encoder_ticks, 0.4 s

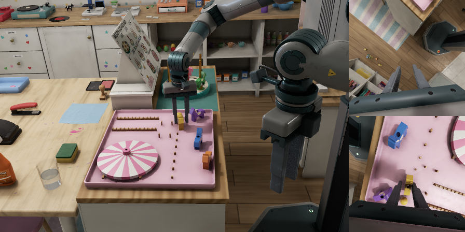R joints 54 48 -84 104 -119 76 -32, 519 -277 802, 0 0 -100, 100 2 0, 34. L joints 36 87 -31 129 91 -95 170, 397 473 1095, 0 0 -100, -78 -63 0, 42. Torso joints 823. Base. Camera 647 1000 1570, -7 -86 -50, -99 11 -5
2663,2597,1091,3236,693,2910,1681,34,2459,3034,1695,3514,3082,961,3978,42,823,0,0,2048

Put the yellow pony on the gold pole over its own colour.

2663,2597,1091,3237,693,2911,1682,0,2459,3034,1695,3514,3082,961,3978,42,823,0,0,2048
